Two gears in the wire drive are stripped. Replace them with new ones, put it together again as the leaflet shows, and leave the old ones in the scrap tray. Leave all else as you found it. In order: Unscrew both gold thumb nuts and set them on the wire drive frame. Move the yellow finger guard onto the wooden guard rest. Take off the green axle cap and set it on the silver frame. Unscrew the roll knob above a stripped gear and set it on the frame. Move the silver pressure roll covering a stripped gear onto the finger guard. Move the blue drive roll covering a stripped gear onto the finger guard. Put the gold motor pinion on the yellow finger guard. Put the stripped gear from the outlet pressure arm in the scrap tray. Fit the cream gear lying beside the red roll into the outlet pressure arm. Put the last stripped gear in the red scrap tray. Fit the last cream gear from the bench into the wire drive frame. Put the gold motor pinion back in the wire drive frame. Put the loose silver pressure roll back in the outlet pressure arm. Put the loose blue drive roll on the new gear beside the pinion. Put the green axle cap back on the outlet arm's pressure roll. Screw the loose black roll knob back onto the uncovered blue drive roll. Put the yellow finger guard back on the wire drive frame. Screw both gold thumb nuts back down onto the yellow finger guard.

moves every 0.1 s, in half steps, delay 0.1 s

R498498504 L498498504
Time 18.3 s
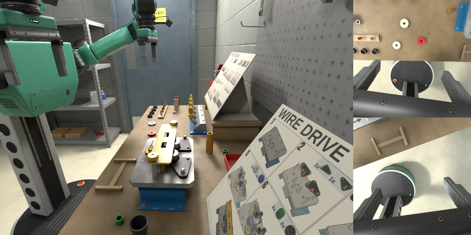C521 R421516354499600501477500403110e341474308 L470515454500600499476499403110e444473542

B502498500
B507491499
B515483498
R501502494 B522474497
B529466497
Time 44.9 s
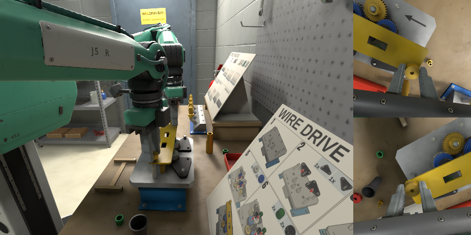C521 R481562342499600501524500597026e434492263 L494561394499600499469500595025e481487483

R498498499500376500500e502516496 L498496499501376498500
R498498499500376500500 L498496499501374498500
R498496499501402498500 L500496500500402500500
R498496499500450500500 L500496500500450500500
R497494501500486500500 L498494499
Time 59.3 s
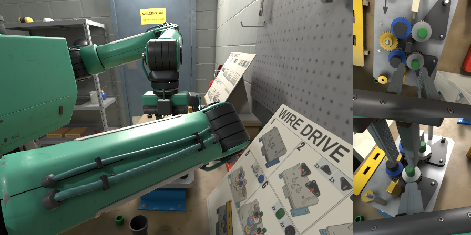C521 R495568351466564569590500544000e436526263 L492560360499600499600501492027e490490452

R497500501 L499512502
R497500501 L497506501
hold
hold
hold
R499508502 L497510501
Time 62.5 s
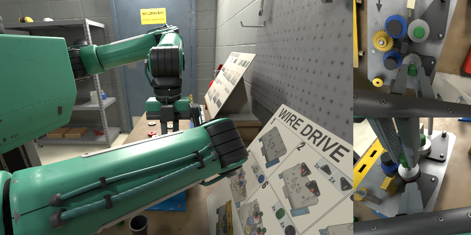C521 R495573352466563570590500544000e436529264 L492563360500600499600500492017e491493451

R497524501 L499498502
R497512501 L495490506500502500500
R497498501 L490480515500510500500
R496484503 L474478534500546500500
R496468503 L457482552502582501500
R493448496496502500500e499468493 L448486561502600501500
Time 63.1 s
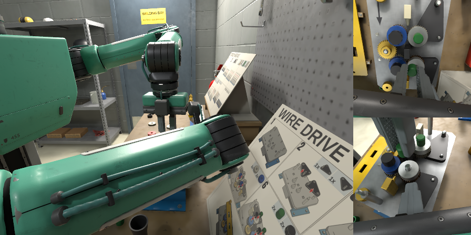C521 R496572352466564569590501543000e436529264 L489560364500600499596500470017e490492455

R489436487490510506540e497454487 L449494559499604502500
R483440468469532520540e488430476 L453510557499606502500
R475452453449556534540 L456526554502606501500
R468466441440570539523e468402466 L463544546502604501500
R464480434440576539500e464406470 L470554536500598500500
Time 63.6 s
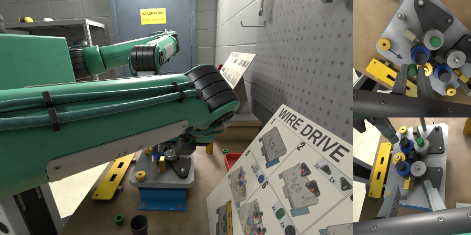C521 R491558344473576559596524513049e433513258 L477562379499600499532500405017e488495469

R464492430441582532500e461410475 L478556525500566500500
R464498430443586527500e459418479 L486548513500528500500
R463502429446590522500e457422482 L493534505
R463502429450592515500e460424490 L496518503500502500500
R463504432452592509500e460426495 L497508501
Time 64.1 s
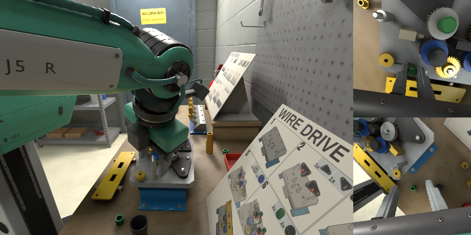C521 R482557326486594531564532431048e422490251 L473574384499600499493499400017e488503473

R463502432455594504500e461432498 L499502502500500500510
R466504435461588498500e464444499
R470502441468578492500e467454499
R477502457480548494500e475474496 L498500499
R484500474
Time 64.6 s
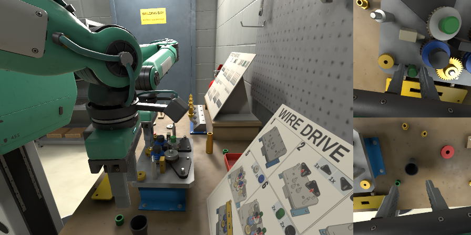C521 R474558309499600502496502400048e410473249 L473575384499600500492499400027e488504473

R491500486
R496500495500500500500
hold
hold
hold
hold
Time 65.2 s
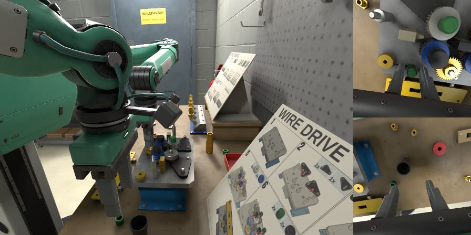C521 R473559307499600501493501400048e408472248 L473575384499600500492499400027e488504473

L497498501
L495498502
hold
L497498501
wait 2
L499484502
L500470500500502500500e498480499
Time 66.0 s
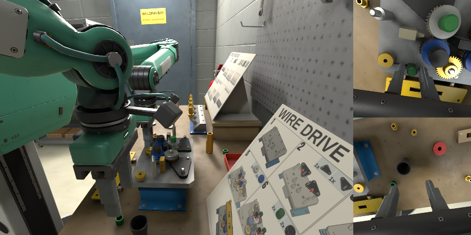C521 R473559307499600501493501400048e408472248 L473575384499600500492499400027e488504473

L505460496500512500500
L512458490500526500506
L521462486500556500500
L524466483500586500500
L524470483500600500500e503494486
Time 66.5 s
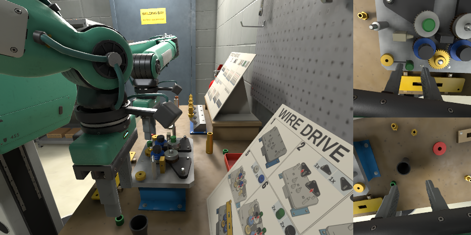C521 R472559307499600501493501400048e408472248 L476566382499600500471499404033e488499472

L524474483498600499500e502492488
L525480482498584499500e504498484
L523488482500564500500
L514502489500536500500
L506512497
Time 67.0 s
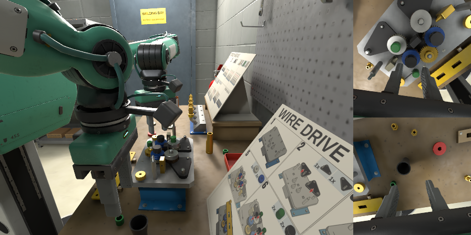C521 R472559307499600501493501400048e408472248 L482560377499600500412499452033e489498469

L500512500
L497508501
L497502501
hold
hold
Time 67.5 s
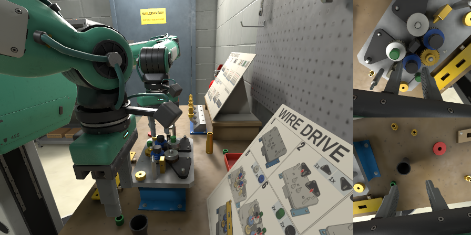C521 R472559307499600501493501400048e408472248 L483562376499600499410499457033e489500468

L499506502
L499514502501500498500
L497516501
L497512501
hold
hold
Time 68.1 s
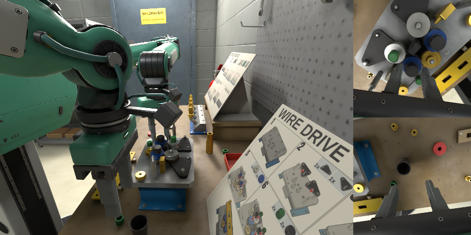C521 R473559307499600501493501400048e408472248 L483566376500600500410500457033e490501468

L499498502498500499467
hold
hold
hold
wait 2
L497500501500450500500
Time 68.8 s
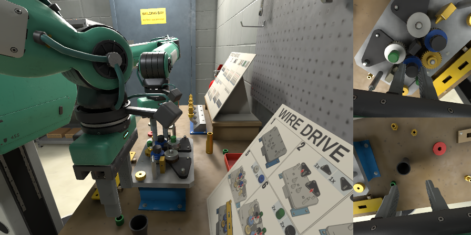C521 R472559307499600501493501400048e408472248 L483566376500600499410499457023e490501468

L499500502500400500500e500496496
L499498502500378500500
L499498502500376500500e499490497
R499498502 L499498502500376500500
L499498502500378500500
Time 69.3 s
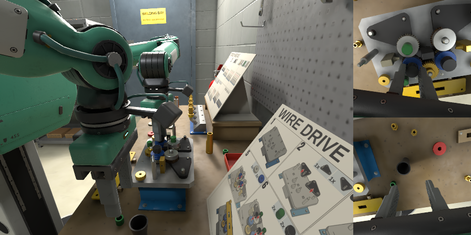C521 R472559307499600501493501400048e408472248 L484566377500600499467499406023e489500468

L499498502500376500500e499490497
L499498502500374500500
L499498502500376500500
L499498502498376499500e498492499
L499498502499374497500
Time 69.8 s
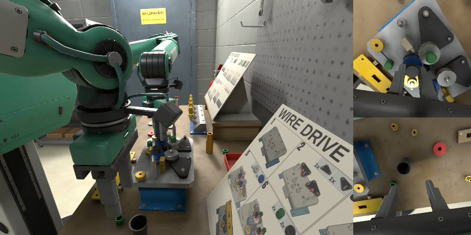C521 R473559307499600501493501400048e408472248 L483566377499600500570500429023e489498468

L499498502501374498500e498484495
L499498502500376500500
L499498502498376499500
L499498502501376498500e499488497
L499498502501376498500
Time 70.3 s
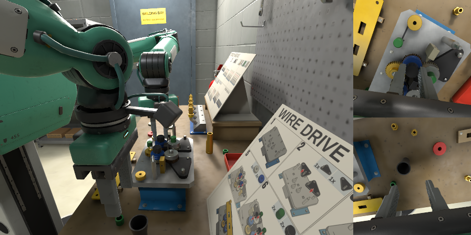C521 R473559307499600501493501400048e408472248 L483566377499600499595501532023e488495468

L499498502501376498500
L499498502500376500500e497484496
L499498502500376500500
L499498502501376498500
L499498502501376498500e497484492
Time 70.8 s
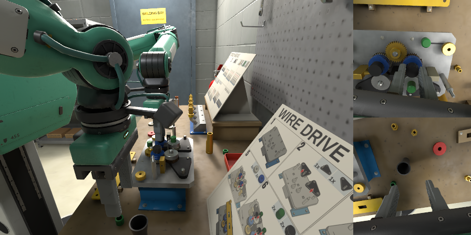C521 R473559307499600501493501400048e408472248 L483566376499600499511501599023e488491467

L500498500500376500500
L500498500500376500500
L499498502500384500500e497482492
L499498502500424500500
hold
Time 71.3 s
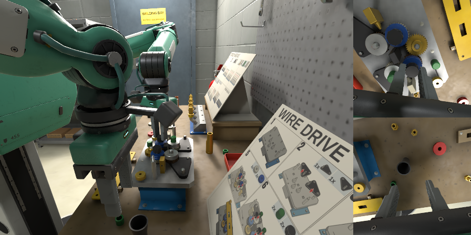C521 R473559307499600501493501400048e408472248 L483566376499600499416500555023e487486466

hold
hold
L499498502501500498510
L499498502501500498508
hold
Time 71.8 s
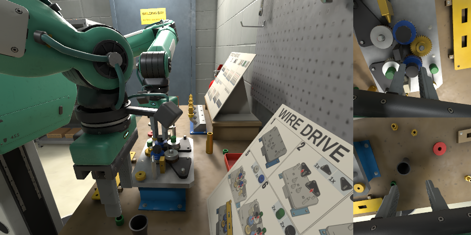C521 R473559307499600501493501400048e408472248 L483566376500600499410500544033e487485465

hold
L497498501500508500500
L499498502500550500500
L499498502500594500500
L499500502500620500500
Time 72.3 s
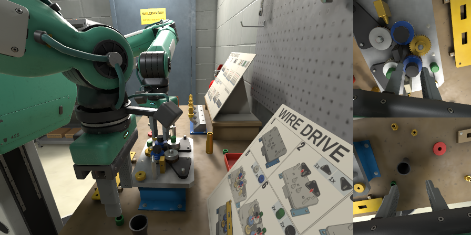C521 R473559307499600501493501400048e408472248 L483565376500600499417500556031e487486465

L497500501500624500500e504516502
L497500501500624500500
L497498501500622500500
L499498502500622500500
L499498502500624500500e503514499
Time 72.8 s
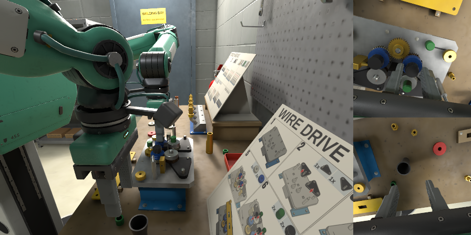C521 R473559307499600501493501400048e408472248 L483566376500600499512501599031e488491467

L497500501500624500500
L498498499500626500500
L499498502500624500500
L499498502500624500500e502510501
L497500501500624500500
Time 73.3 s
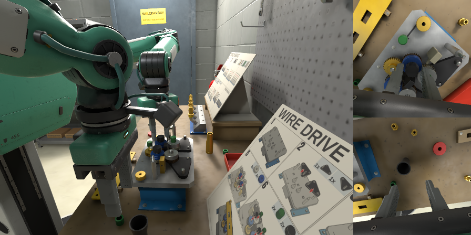C521 R473559307499600501493501400048e408472248 L484565377500600499595501532031e489495467

L497498501500624500500
L497498501500622500500e503514499
L497498501500624500500
L497500501500624500500
L499500502500624500500e502512501
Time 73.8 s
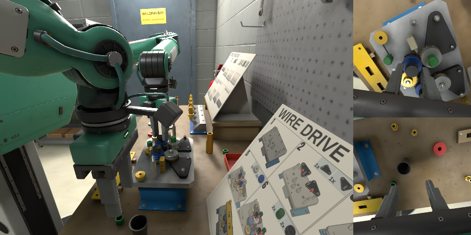C521 R473559307499600501493501400048e408472248 L483565377500600499561500421031e489498468

L500498500500624500500
L497498501500624500500
L497498501500624500500e501506498
L497500501500624500500
L497498501500624500500
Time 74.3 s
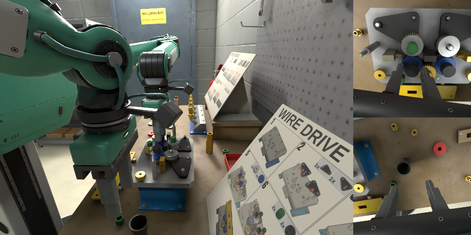C521 R473559307499600501493501400048e408472248 L483566377500600499465499406031e489500468

L497500501500616500469
L500498500500574500500
L499498502500528500500
hold
L499498502501492498500
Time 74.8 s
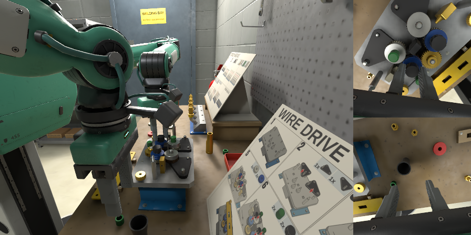C521 R473559307499600501493501400048e408472248 L483566377499600499409499458024e490502468

L499498502501450498500e500490496
L499498502500404500500
L499498502500382500500
L499498502500376500500e499490497
L497498501500374500500
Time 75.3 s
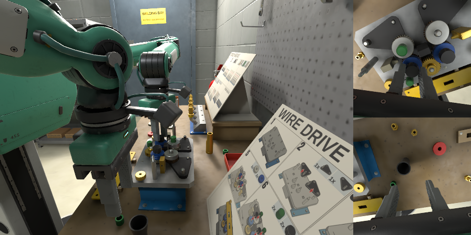C521 R473559307499600501493501400048e408472248 L483566377499600499446499416024e489501468

L497498501500376500500
L499498502500376500500e499490497
L499498502500376500500
L499498502500374500500
L499498502500374500500e499492493
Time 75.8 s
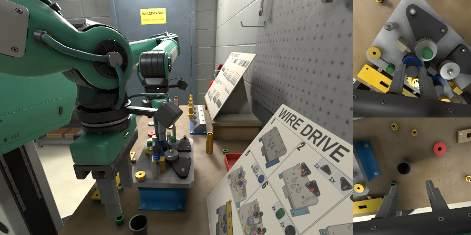C521 R473559307499600501493501400048e408472248 L483566377500600499552499415024e489498468

L499498502500376500500
L499498502500376500500e498486495
L499498502500378500500
L499498502500376500500
L499498502500374500500e499490493
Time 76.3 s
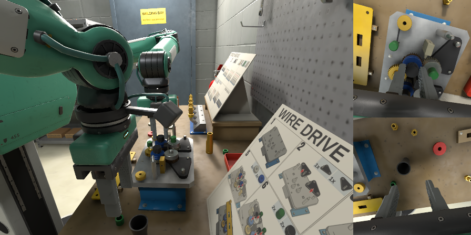C521 R473559307499600501493501400048e408472248 L483565377500600499599500510024e489495467

L499498502500376500500
L499498502500376500500e498484495
L499498502500376500500
L499498502498376499500
L499498502498376499500e497486494
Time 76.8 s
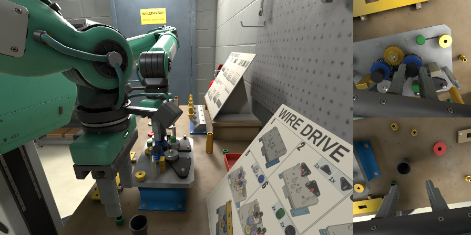C521 R473559307499600501493501400048e408472248 L483565377500600500533500594024e488491466

L499498502498376499500
L499498502498376499500
L499498502498378499500e497484494
L499498502498384499500
L499498502498426499500
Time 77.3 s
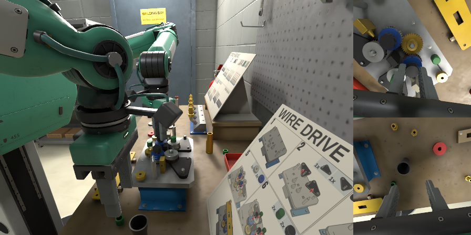C521 R473559307499600501493501400048e408472248 L483565376499600500430500571024e487487466

L499498502501470498500
hold
hold
L499498502498502499510
L499498502498502499507
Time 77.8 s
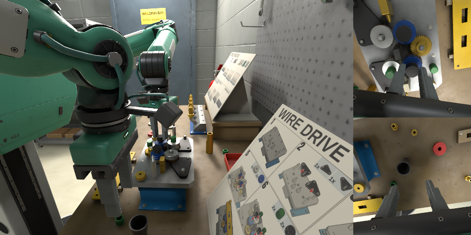C521 R473559307499600501493501400048e408472248 L483565376499600500410499544024e487486465

hold
hold
L499498502500508500500
L499498502500550500500
L497498501500594500500
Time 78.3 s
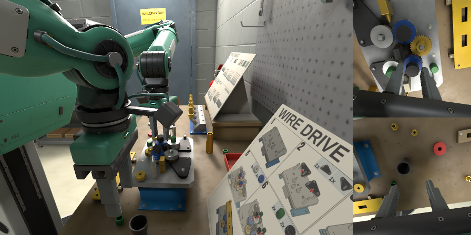C521 R473559307499600501493501400048e408472248 L483565377499600499411500546031e487486466

L497498501500618500500e504514497
L498498499500622500500
L500498500501624498500
L499500502500624500500
L497500501500624500500e504516502
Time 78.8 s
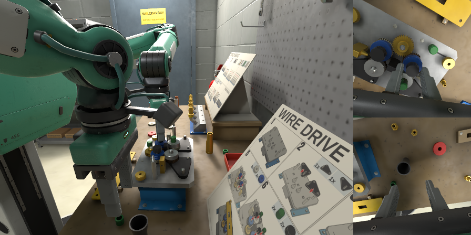C521 R473559307499600501493501400048e408472248 L484565376500600500490500599031e488490466

L497500501500624500500
L497498501500626500500
L499498502500624500500e503514504
L499498502500622500500
L497498501500624500500
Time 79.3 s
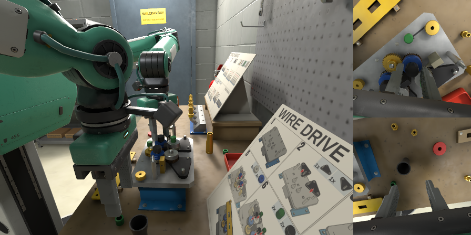C521 R473559307499600501493501400048e408472248 L484565377500600500586500552031e488494467

L497498501500624500500e503516499
L497500501500624500500
L499498502500624500500e502510501
L499498502500626500500
L497498501500626500500
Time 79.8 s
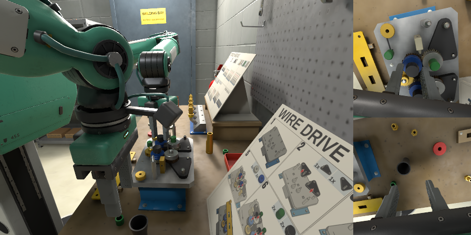C521 R473559307499600501493501400048e408472248 L483565377500600499584500446031e489497468

L497500501502624501500
L498498499502624501500e502506496
L498498499500624500500
L497498501500624500500
L498498504500616500469
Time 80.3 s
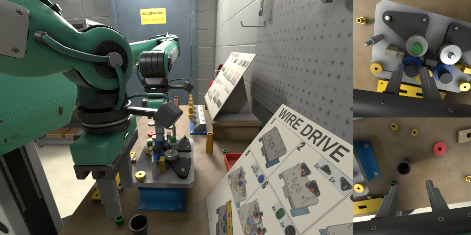C521 R473559307499600501493501400048e408472248 L483565376500600499487499401031e489499468

L499500502500574500500
L497500501500528500500
hold
L497498501
hold
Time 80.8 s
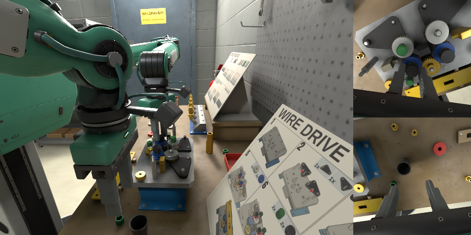C521 R473559307499600501493501400048e408472248 L483565377500600499437499422024e489501468

L499498502500492500500e500496496
L499498502500450500500e499488497
L499498502500404500500
L499498502500382500500
L499498502500376500500
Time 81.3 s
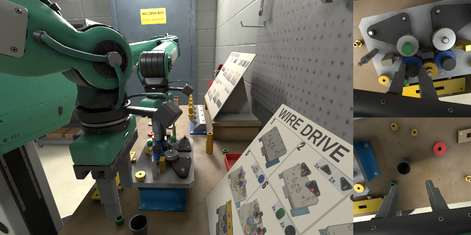C521 R473559307499600501493501400048e408472248 L483565377500600499467499406024e489500468

L499498502500376500500e499490497
L499498502500376500500
L499498502500376500500
L499498502500376500500e498486495
L499498502500376500500
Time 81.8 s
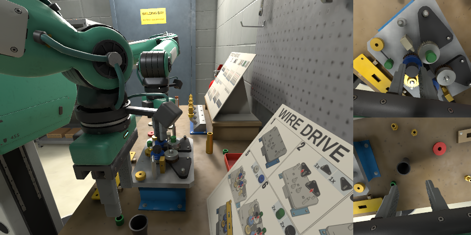C521 R473559307499600501493501400048e408472248 L483565377500600499570499429024e489498468

L499498502500374500500
L499498502502376501500
L499498502502376501500e499486493
L499498502500374500500
L499498502500376500500
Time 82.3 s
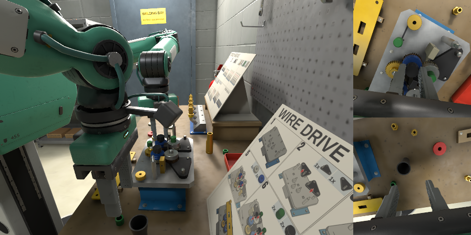C521 R473559307499600501493501400048e408472248 L483565377500600499595500533024e489494467

L499498502500376500500e498486495
L499498502498376499500
L499498502498376499500
L499496502500376500500e498488495
L499496502500376500500
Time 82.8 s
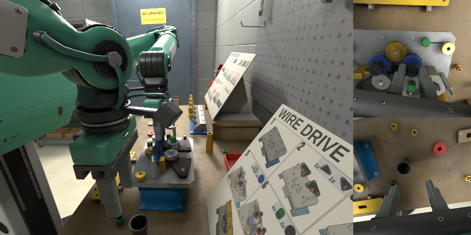C521 R473559307499600501493501400048e408472248 L483565377500600499511500599024e488491467

L499496502498376499500e496482495
L499496502498376499500
L499496502498384499500
L499496502500426500500
L499496502501472498500
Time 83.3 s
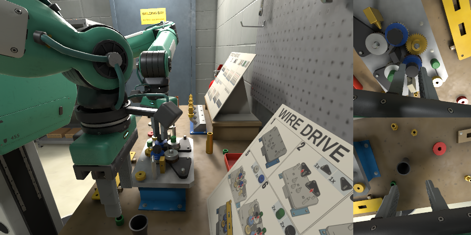C521 R473559307499600501493501400048e408472248 L483565376499600500417500555024e487487466

L499496502499496497500
hold
hold
L499496502500500500510
L499496502500500500507
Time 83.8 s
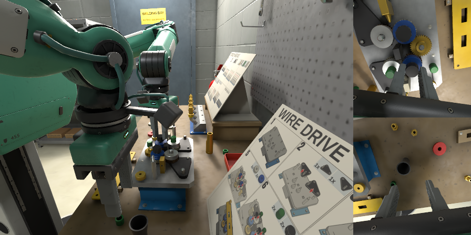C521 R473559307499600501493501400048e408472248 L483565376499600500410500544024e487486466

L499498502
hold
L497500501499528497500e501500498
L497498501498574499500
L497498501500610500500
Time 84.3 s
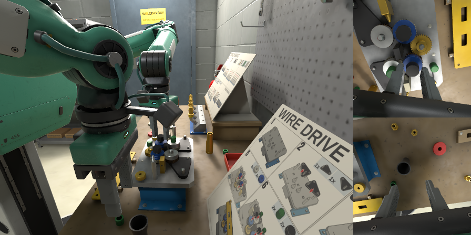C521 R473559307499600501493501400048e408472248 L483565377500600500413500550031e487486466

L499500502500622500500
L500498500500624500500e504514502
L498498499500626500500
L497498501500624500500
L496500503500624500500
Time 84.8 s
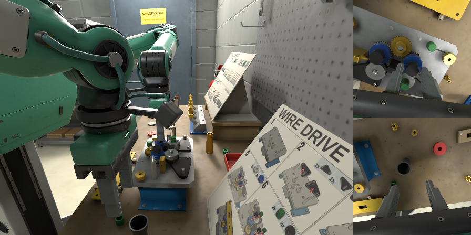C521 R473559307499600501493501400048e408472248 L484565376500600499501501600031e488490466

L499498502500624500500e503514499
L499498502500624500500
L497498501500624500500
L497500501500626500500e503512499
L498498499500624500500
